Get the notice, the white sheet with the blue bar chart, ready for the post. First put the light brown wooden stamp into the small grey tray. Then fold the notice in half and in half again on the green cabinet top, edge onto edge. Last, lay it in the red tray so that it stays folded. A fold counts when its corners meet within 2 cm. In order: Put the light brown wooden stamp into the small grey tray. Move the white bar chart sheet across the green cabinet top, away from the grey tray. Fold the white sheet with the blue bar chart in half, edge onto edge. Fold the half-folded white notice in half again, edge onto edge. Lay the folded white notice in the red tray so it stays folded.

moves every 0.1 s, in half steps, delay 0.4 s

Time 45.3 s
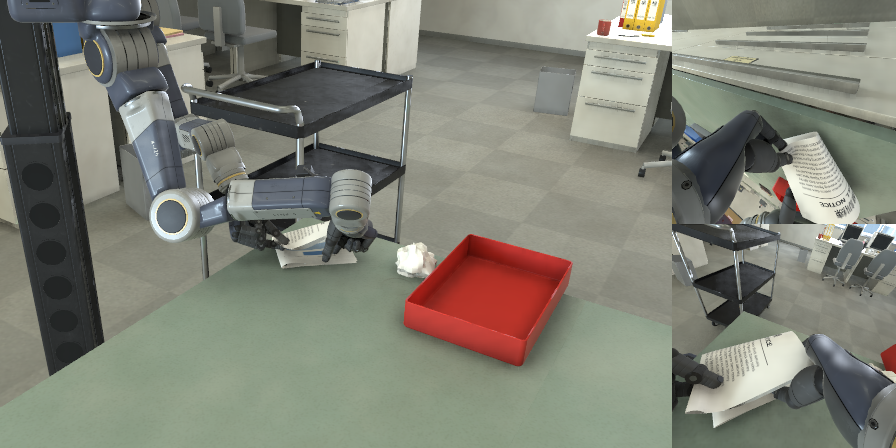C526 R503651534465591520551501586011t515529624i515565625m506544575r490540566l479539559e437622513 L477646533589542483543432559000t513460626i517449626m506455563r490457556l478459551e414625622

hold
hold
hold
hold
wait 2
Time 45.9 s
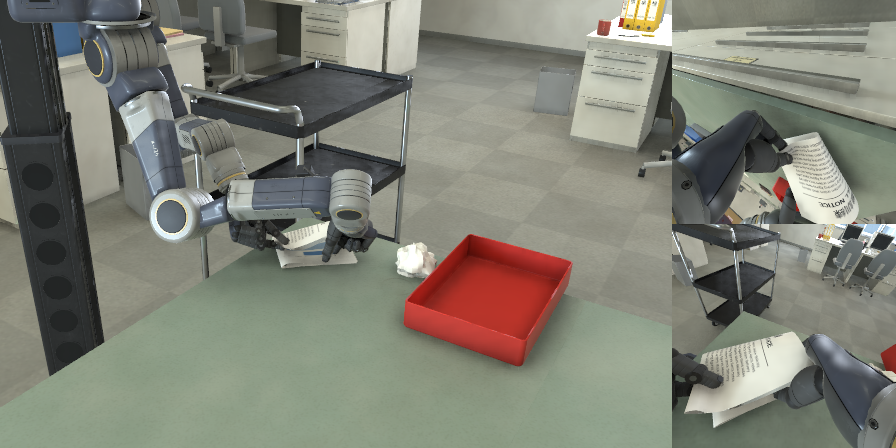C526 R503651534465591520551501586011t515529624i515565625m506544575r490540566l479539559e437622513 L477646533589542483543432559000t512460626i517449626m506455563r490457556l478459551e414625622

hold
hold
hold
hold
hold
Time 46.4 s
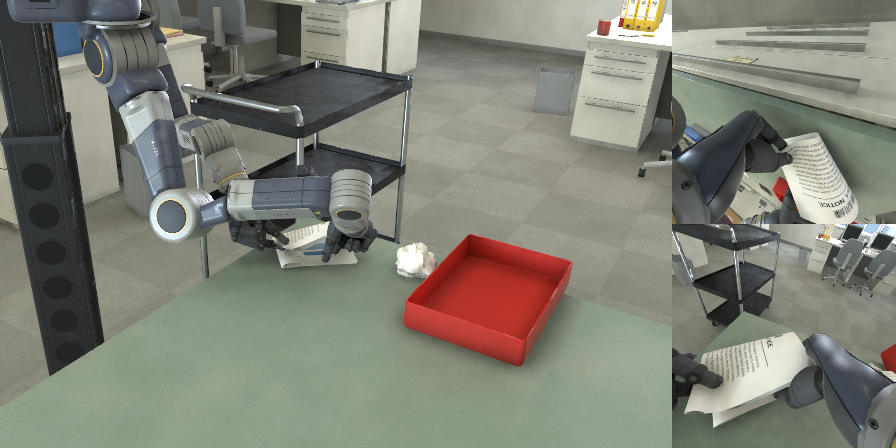C526 R503651534465591520551501586011t515529624i515565625m506544575r490540566l479539559e437622513 L477646533589542483543432559000t512460626i517449626m506455563r490457556l478459551e414625622

hold
hold
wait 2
L507508499503494503500
R499506499t495501499 L514514495507490507500
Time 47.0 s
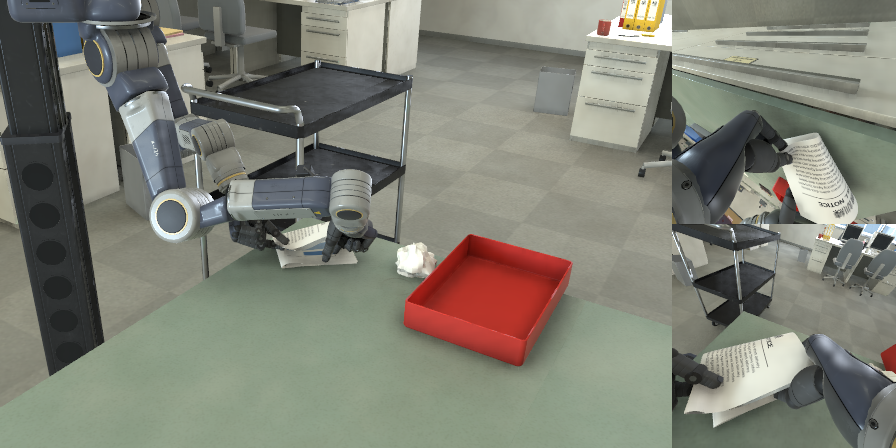C526 R503651534465591520551501586011t515529624i515565625m506544575r490540566l479539559e437622513 L477646533589542483543432559000t512460626i517449626m506455563r490457556l478459551e414625622

R505494479 L517516495508488509500
R513478452 L514518495505488509500
R519468436501498499500t500499500 L506512497503494506500
R521462437501494499500t504499501
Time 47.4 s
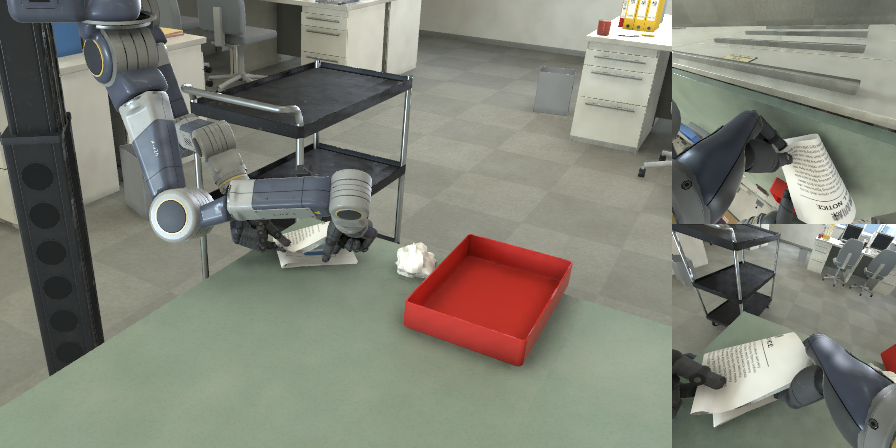C526 R503651534465591520551501586011t515529624i515565625m506544575r490540566l479539559e437622513 L478648533589543486543431559000t512460626i517449625m506455563r490457556l478459551e414625621

R520444462500482500500
R520426492500470500500e556434472
R518420508500466500500e555428474 L500500503
R514424515499466499500t501499500e545426472
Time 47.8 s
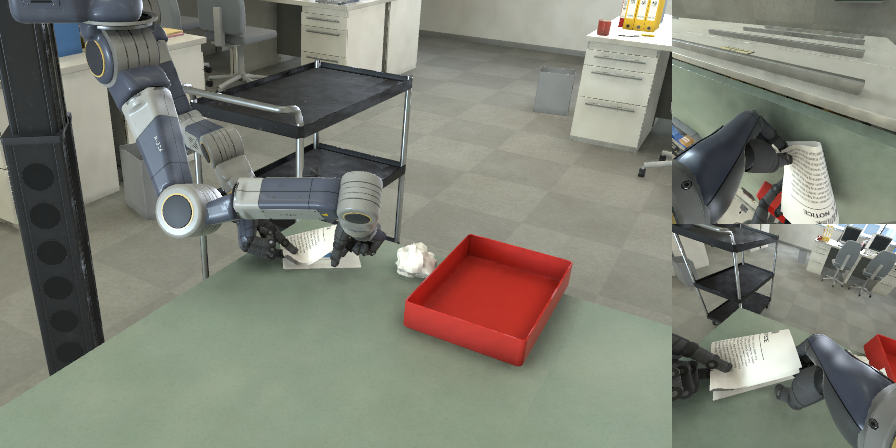C526 R506646523465591521550500586010t511530624i515565625m506544575r490540566l479539559e441618508 L481651532587548493542431559000t512460626i517449625m506455563r490457556l478459551e417621616

R497442532499466499500e528442474
R480464552500468500500i500501500e513464482 Lt504485495i502512495
R465486571501470501500t500499500e503490494 Lt504484495i502513495
R456500585500470500500t500498500i500502500e499502499 Lt504485495i502512495
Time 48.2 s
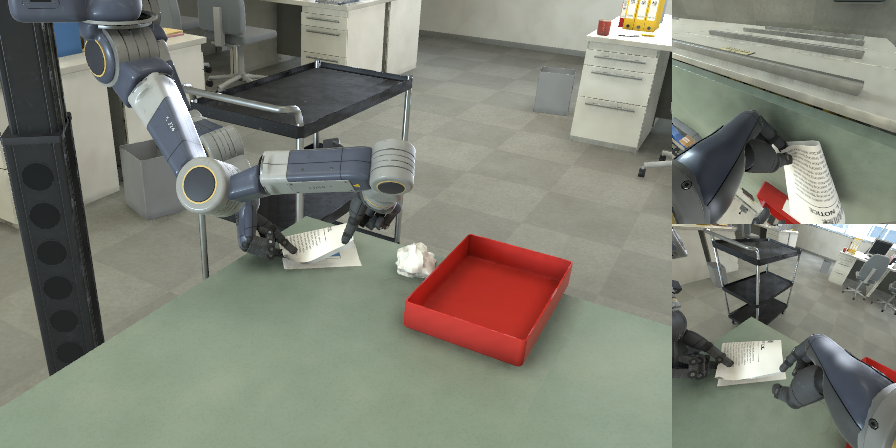C526 R511631520461591513530500595011t514529625i515565625m506544575r490540566l479539559e452605502 L481651532587548493543431559000t512460626i517449625m506455563r490457556l478459551e417621616

R453506593500470500500e500496497 Lt504484495i502513495
R454508589501472501500e506488497
R470512558501484501500e506488497 Lt504486496i502512496
R489514524e500494497 Lt504484495i502513495
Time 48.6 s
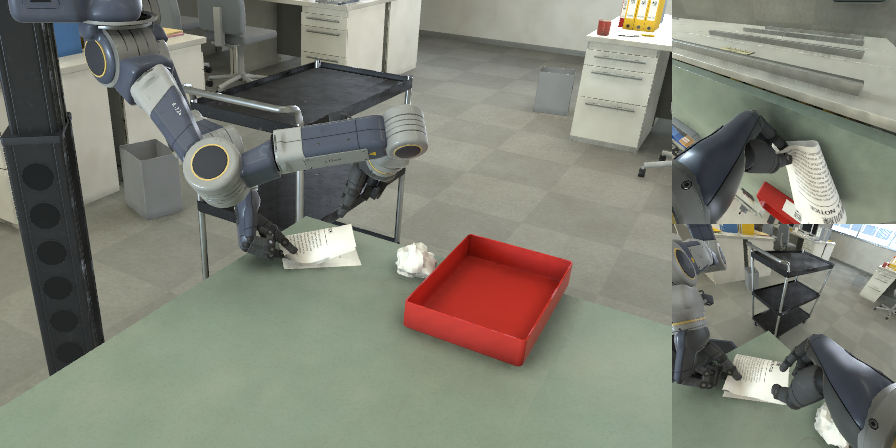C526 R506624532459591502505500600012t515528625i516566625m506544575r490540566l479539559e456596498 L481651532587548493543431559000t512460625i517449625m506455563r490457556l478459551e417621616

R498510504
Lt504486496i502510496
Lt504488497i501507498m500500501r500500501l500500501
Lm500500502r500500502l500500502
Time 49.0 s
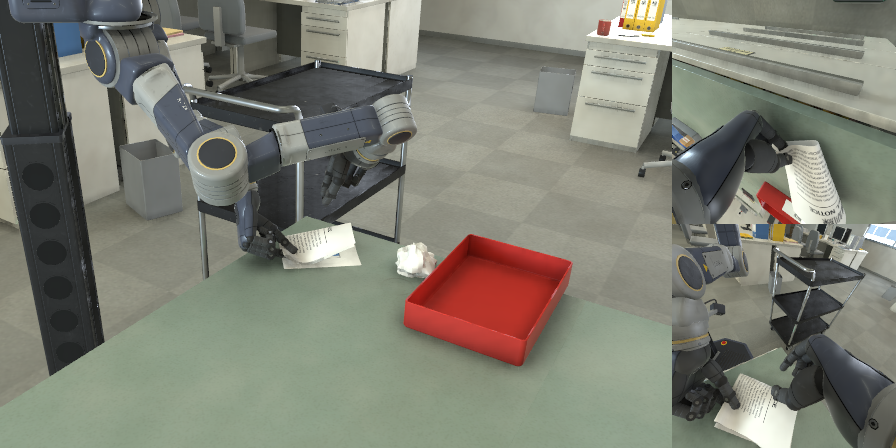C526 R499627547459591495489501599014t515526625i516567625m506544575r490540566l479539559e456595497 L481651533587548493543431559000t512461626i517450625m506455563r490457556l478459551e417621616

Lm500500503
Lr500501502l501501502
hold
hold
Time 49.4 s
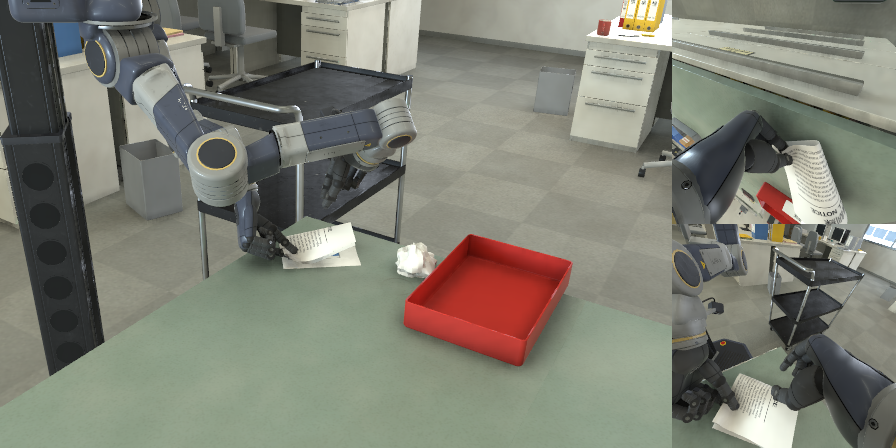C526 R499628547459591496489500599014t515526625i516567625m506544575r490540566l479539559e456595497 L481651532587548493543431559000t512461626i517450625m506456564r490458557l478459552e417621616

hold
hold
R509520492e507486496 Lm500501501
R520542481e510484499
R517550486e508498509
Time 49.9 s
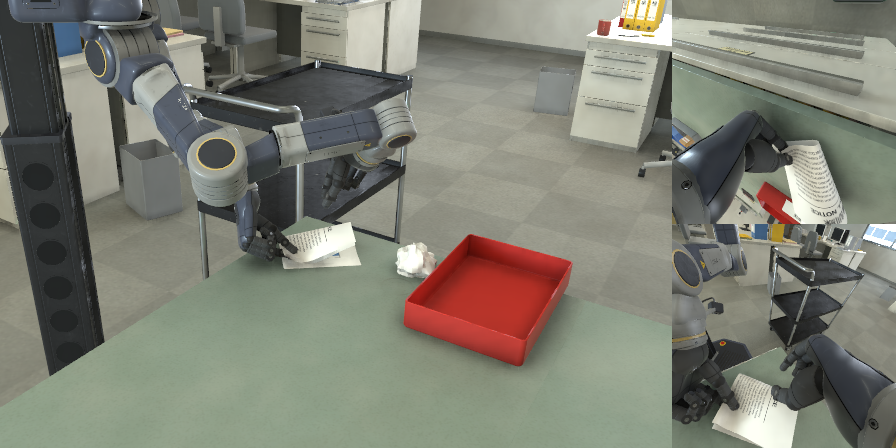C526 R499628547459591496489500599014t515526625i516567625m506544575r490540566l479539559e456595497 L481651532587548493543431559000t512461626i517450625m506455566r490458559l479460553e417621616

R510550496e507510513
R506548503e505512514
R503542503
R501536501
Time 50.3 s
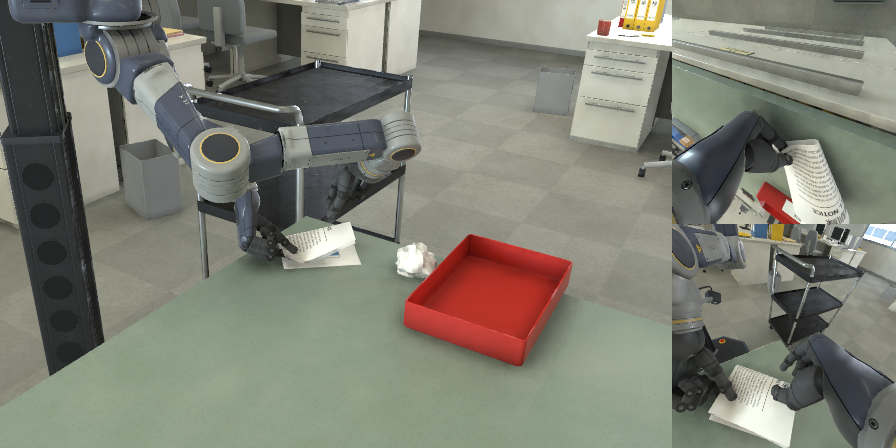C526 R502634545459591496489500599014t515526625i516567625m506544575r490540566l479539559e457593497 L481651532587548493543431559000t512461626i517450625m506456567r490459559l479460553e417621616

R501534501
R501532501
R500528500
R500516500i499501500
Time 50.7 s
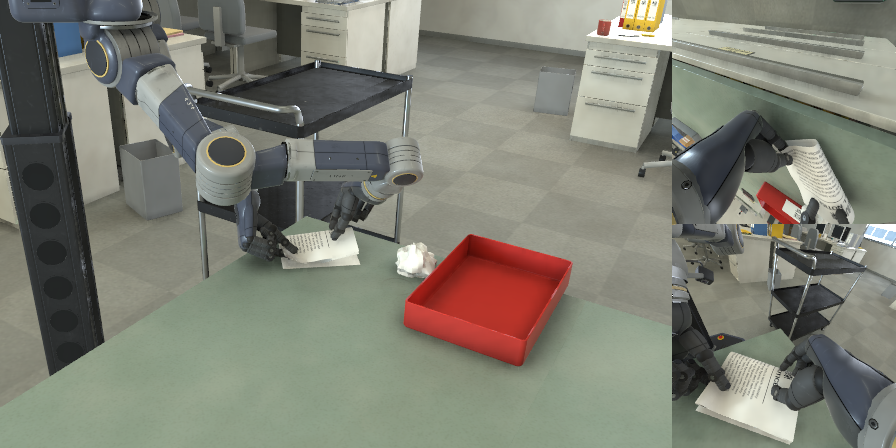C526 R504645544459591496489500599014t515526625i516567625m506544575r490540566l479539559e458595500 L481651532587548493543431559000t512461626i517450625m506456567r490459559l479460553e417621616

hold
hold
hold
hold
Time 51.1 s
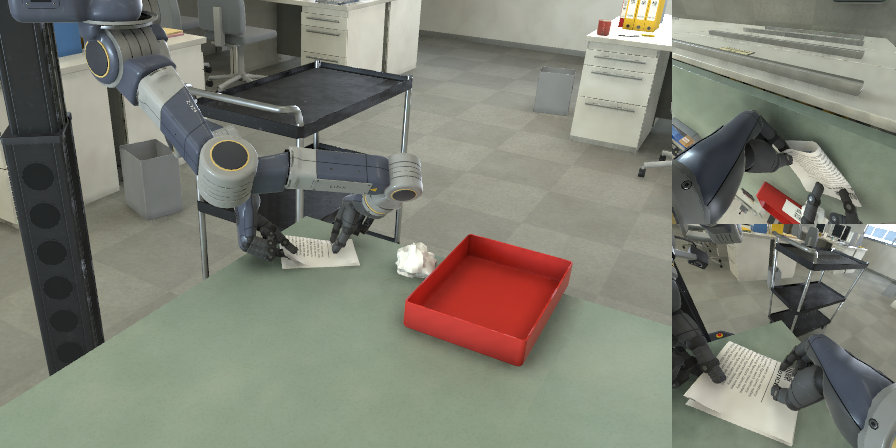C526 R504651544459591496489500599014t516526624i516567625m506544575r490540566l479539559e458597502 L481651532587548493543431559000t512461626i517450625m506456567r490459559l479460553e417621616

Rt498500500 Lt504487497i502509497m500499499
Lt504486496
Lt504488496i501508497
Lt504487496i501509497
R499500501i499502500 Lt504485496i501510496m500500499r500499499l500499499
R497466500t497500500 L499500501t504488497i501507498
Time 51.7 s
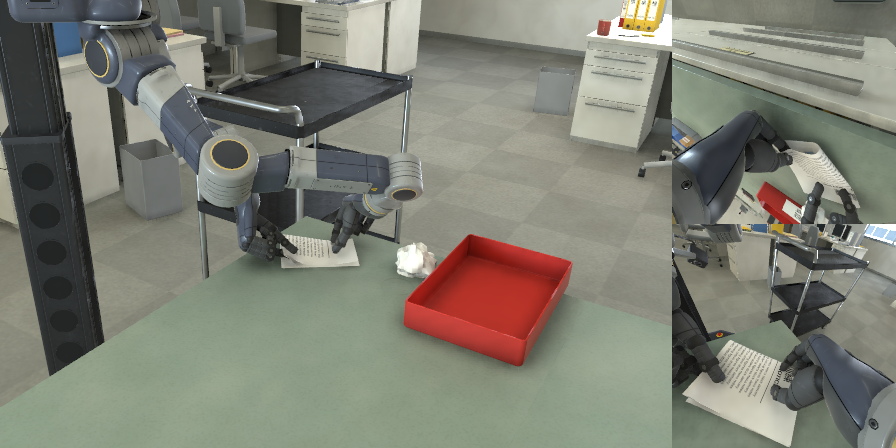C526 R504651544459591496489500599014t516526624i515567625m506544575r490540566l479539559e459597502 L481651532587548493543431559000t512461626i517450625m506456566r490459559l479460553e417621616

R494426500e499476479 Lt504487497
R475422496t500501500i500500501e486480467 Lt504487496i502510496
R452444495t501500500i500499500 Lt504485496i502511496
R442482497 Lt504484495i502512495m500500499r499500499l500500499
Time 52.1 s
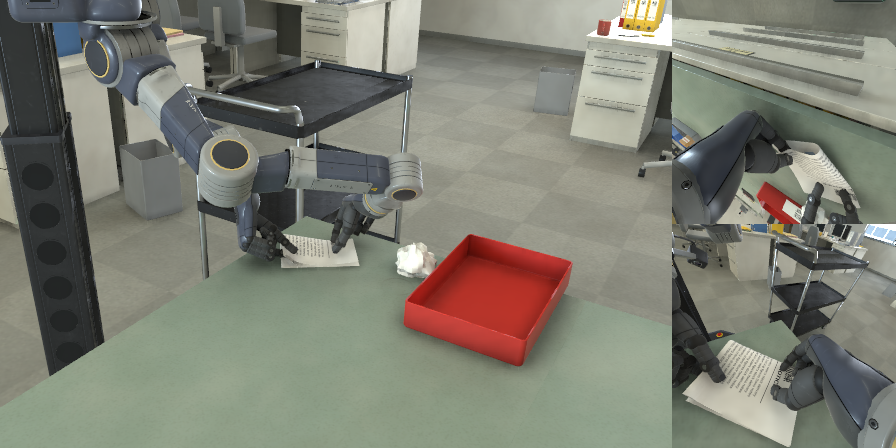C526 R504650544459591495489500599014t515526624i515567625m506544575r490540566l479539559e459597502 L481651532587548493543431559000t512461626i517450625m506455565r490458559l479459553e417621616

R448518500 Lt504483495i502513495m500500498r499500498
R467546503 Lt504482494i502514494
R489560502 Lr500499499
R499556501e498514510 Lr500499499
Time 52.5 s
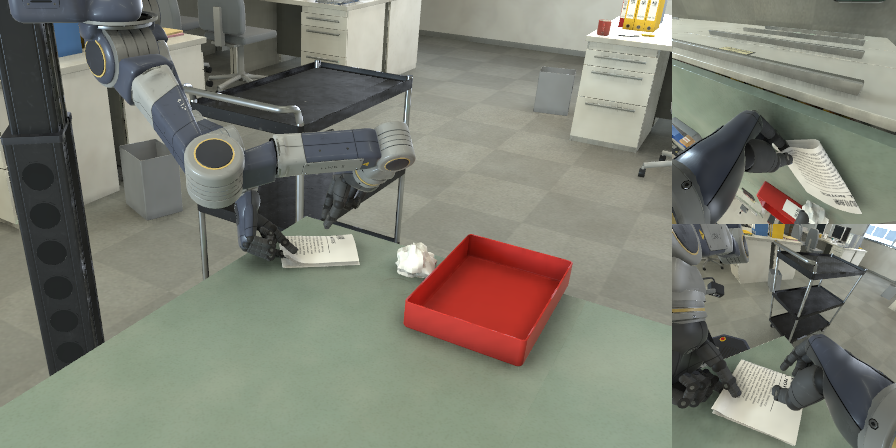C526 R498636543460591495489500599014t514527624i515568626m507544575r490540566l479539559e455595496 L481651532587548493543431559000t512461626i518450625m506455565r490458558l478459553e417621616

R500544503e501506507 Ll500500499
R499524501
R497508500
hold
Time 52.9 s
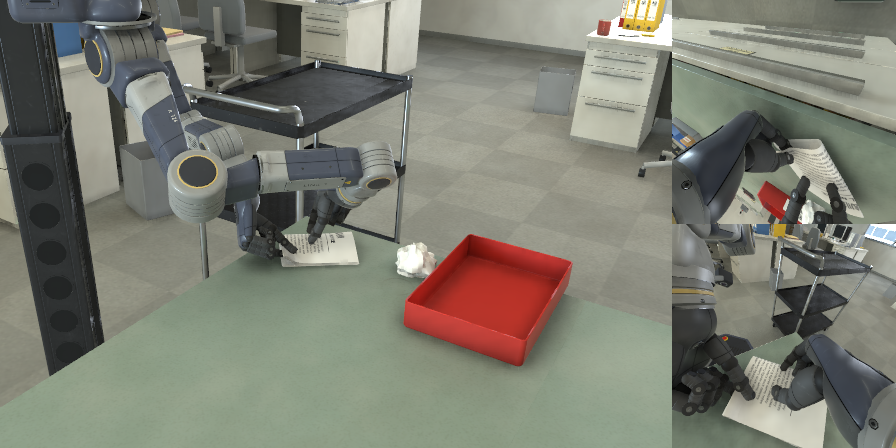C526 R492647544459591496489500599014t514526624i515567625m507544575r490540566l479539559e448601495 L481650532587548493542431559000t514461626i521451625m506456563r490457557l478459552e417621616

hold
hold
R497506500
hold
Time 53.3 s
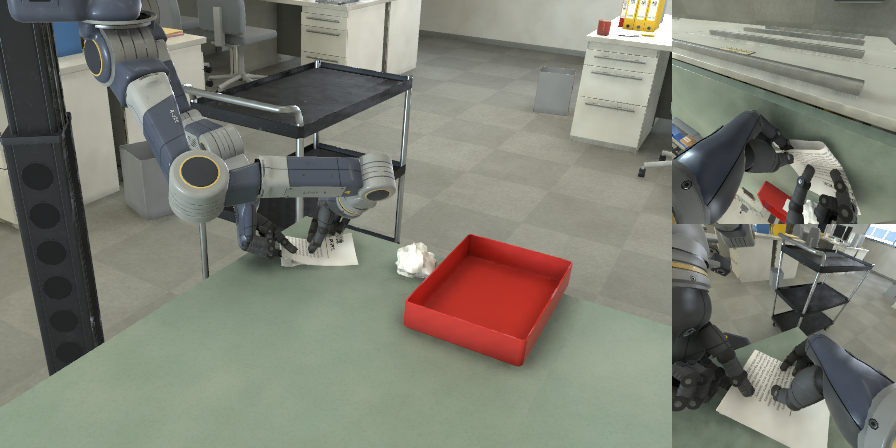C526 R492651544459591496489500599014t515526624i515567625m507544575r490540566l479539559e448602496 L481650532587548493542431559000t514460626i521451625m506456563r490457556l478459551e417621616

hold
hold
hold
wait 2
L498500504t502485495i497511495m500500501r500500501l500500501
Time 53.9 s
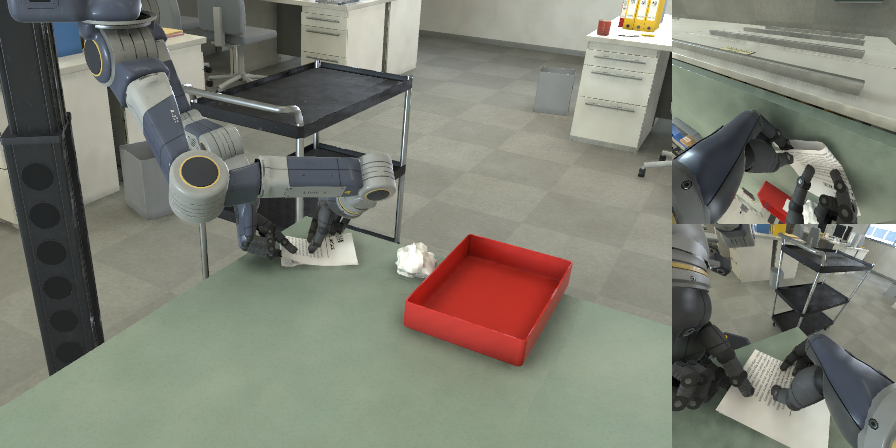C526 R492651544459591496489500599014t515526624i515567625m507544575r490540566l479539559e448602496 L481650532587548493542431559000t514460626i521451625m506456563r490457556l478459551e417621616

L501496507t502491497i497505498m500501505r500502503l501500503
Ri500501501 L503492506t502506499i497492500m500499507r500503508l501502507
L497488506t504510499i498486501m500499508r500502505l501502505
L474488502t505511499i498484500m500500506l500501503
L451490497t502507499i498490500m500501504r500500502l500500502
Rt498499500i499502500 L439488499497500497500i499497500m500501502
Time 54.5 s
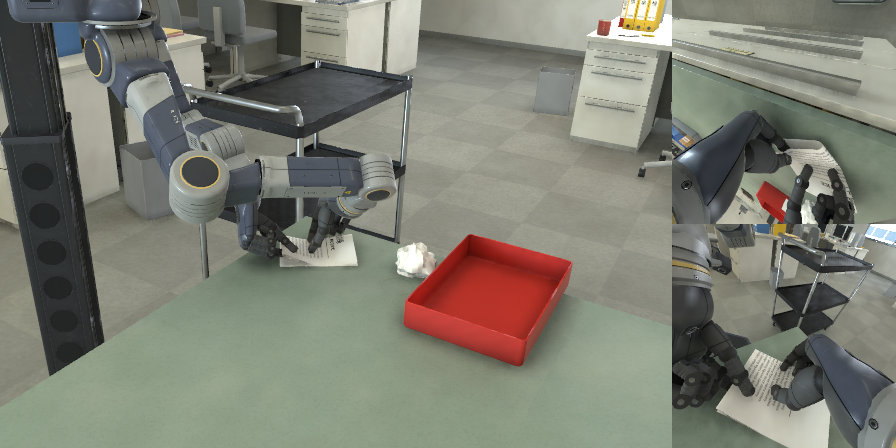C526 R493651544459591496489500599014t516527624i515567625m507544575r490540566l479539559e448602496 L482650533587548493543431559000t510461625i517450625m506456566r490458558l478459552e417621616

L440484512493500493500
L444476533482500487500t500499500i500501500r500500502l501500501
L447468552474500481500r500500502l501500501
Rt498499501 L450462560471500478500
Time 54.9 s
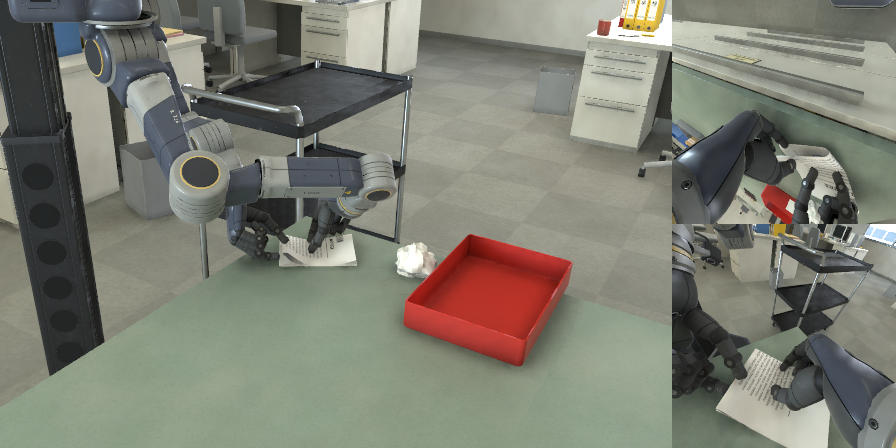C526 R493651544459591496489500599014t516527624i516567626m506544575r490540566l479539559e448602495 L475648533587548493543431559010t515471624i515435625m506456574r490460563l478460557e415622617

L454460562471500478500t500501501i500499500
Ri499502500 L464464561471496481500
L475470561469490485500t500503500i500497500
L484472565468486486500
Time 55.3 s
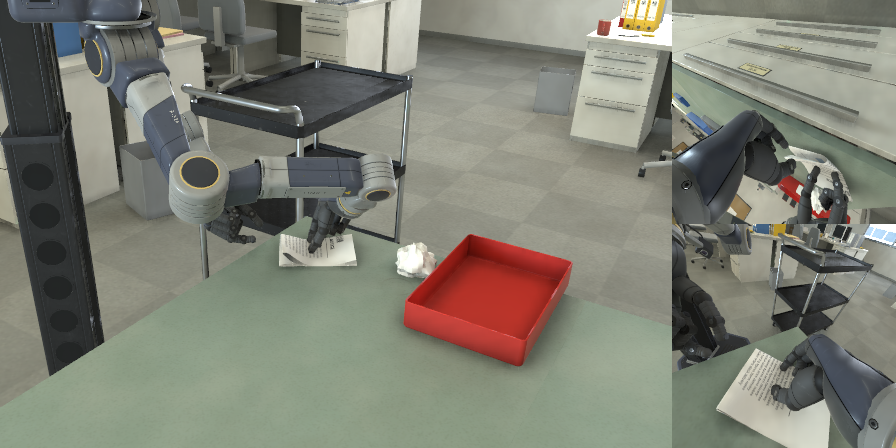C526 R493651544459591496489500599014t515527624i515567625m507544575r490540566l479539559e448602495 L463642541592537486536437569009t516470624i515436625m506456574r490460566l479461559e405631629

Rt497498500 L488474569466486487500t500503500i500497500
L490474569468484489500t500503500i500497500
L492474568468484489500t500504500i500496500
L490476569468484489500t500504500e423474552
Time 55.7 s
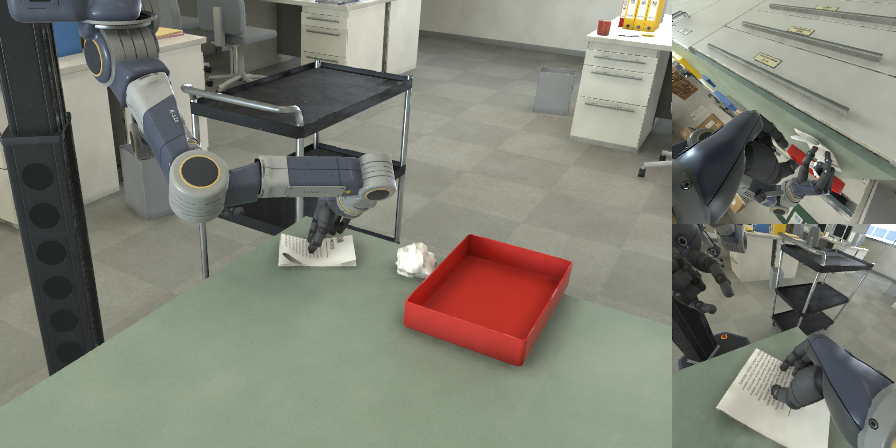C526 R493651544459591496489500599014t515527625i515567625m506544575r490540566l479539559e448602495 L456634555596521484525451584012t515472624i515434625m506456574r490460566l479461559e388636646

L489476570468484489500t500504500i500497500e418466544
Rt497498500 L491476566469486490500t500503500i500497500e403458519
Ri500502501 L491478563471486489500e382448479
Rt497498500 L491482552475488491500t500503500i500496500e371438435
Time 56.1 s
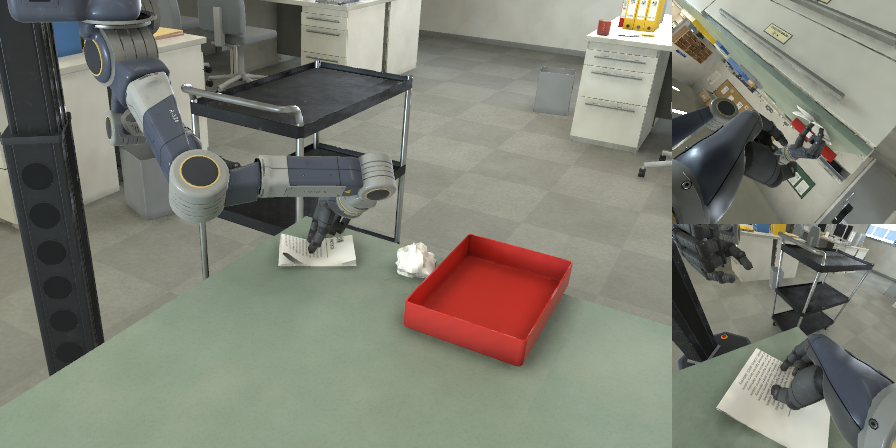C526 R493651544459591495489500599014t515527625i515567625m507544575r490540566l479539559e448602495 L454627570599511491511473596017t515476624i516431625m506456574r490460566l479461559e369633660

L492486538480492494500i499497500e387436405
L494484535482492495500e417440405
L497482535483492494500e446452427
L498492521e476474462
